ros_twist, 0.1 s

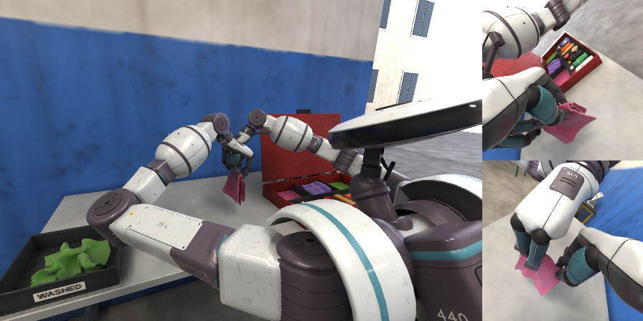R 805 50 1032, 7 1 -100, 0 100 1, 0, tips 24 41 154, 32 62 155, 6 60 154. L 723 51 1031, 19 -1 -98, 1 100 -1, 7, tips 20 -41 154, 29 -68 155, 5 -69 156. Base. Camera -121 438 1361, 87 -40 -28, -41 -91 2

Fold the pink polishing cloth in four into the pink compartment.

right_twist: {linear: {x: 0.004, y: -0.012, z: -0.003}, angular: {x: 0.00, y: 0.00, z: 0.00}}
right_gripper: {position: 0.000}
right_thumb: {thumb_x: 0.000, thumb_y: 0.000, thumb_z: 0.000}
right_index: {index_x: 0.000, index_y: 0.000, index_z: 0.000}
right_middle: {middle_x: 0.000, middle_y: 0.000, middle_z: 0.000}
left_twist: {linear: {x: 0.007, y: -0.014, z: -0.001}, angular: {x: 0.00, y: 0.00, z: 0.00}}
left_gripper: {position: 0.001}
left_thumb: {thumb_x: 0.000, thumb_y: 0.000, thumb_z: 0.000}
left_index: {index_x: 0.000, index_y: 0.000, index_z: 0.000}
left_middle: {middle_x: 0.000, middle_y: 0.000, middle_z: 0.000}
cmd_vel: {linear: {x: 0.000, y: 0.000}, angular: {z: 0.00}}
